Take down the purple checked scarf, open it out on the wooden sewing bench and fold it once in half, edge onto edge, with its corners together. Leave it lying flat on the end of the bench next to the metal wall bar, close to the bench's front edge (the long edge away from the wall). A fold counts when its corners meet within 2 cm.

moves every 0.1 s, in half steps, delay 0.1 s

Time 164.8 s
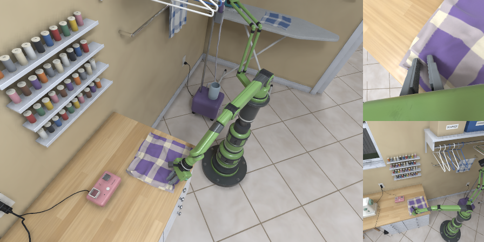C551 R493774369445579473455500590019

R500496500
hold
hold
hold
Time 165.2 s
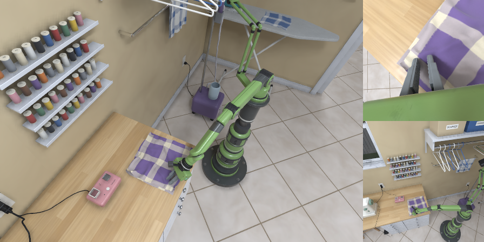C551 R493774369445579473455500590019

R500504500
R500506500
hold
hold
hold
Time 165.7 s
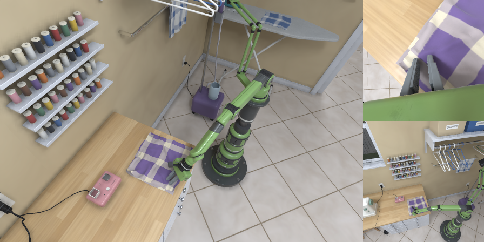C551 R493774369445579473455500590019

R500502500500500500491
hold
hold
R500502500
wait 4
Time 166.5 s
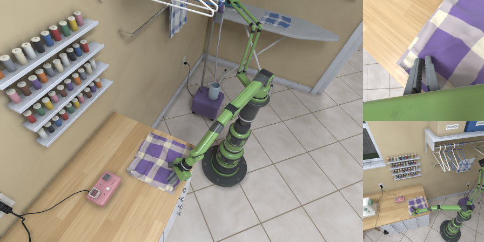C551 R493775369445579473455500590010

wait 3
R501492502
R502482506501500497500
R507470517502504495503
R514464533503510492500
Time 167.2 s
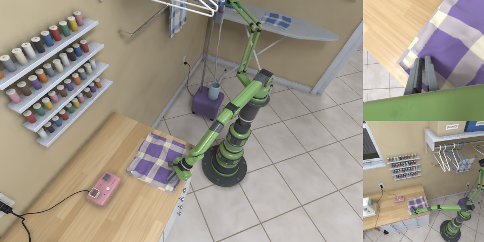C551 R493772370446580473456500590010

R522462554505518487500
R527468571507524480500
R531476580508528477500
R533484579507530475500
